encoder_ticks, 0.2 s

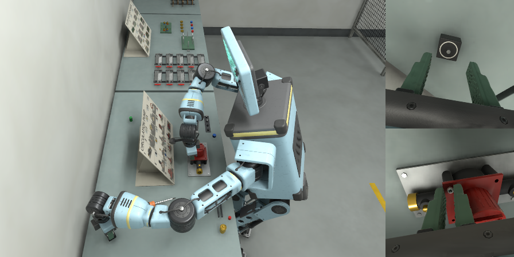R joints 130 -9 -110 96 -70 75 70, 341 81 72, -7 -15 -99, 46 -88 10, 13. L joints 103 60 -79 57 85 -89 52, 550 573 64, -1 0 -100, -82 57 0, 50. Torso joints 430. Base. Camera 88 1047 1260, 18 -69 -70, -95 -30 4
3525,1947,793,3139,1255,2899,2840,13,3223,2729,1146,2696,3011,1039,2637,50,430,0,0,2048

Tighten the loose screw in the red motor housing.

3492,1953,820,3132,1223,2934,2550,13,3223,2729,1147,2696,3011,1040,2637,50,430,0,0,2048
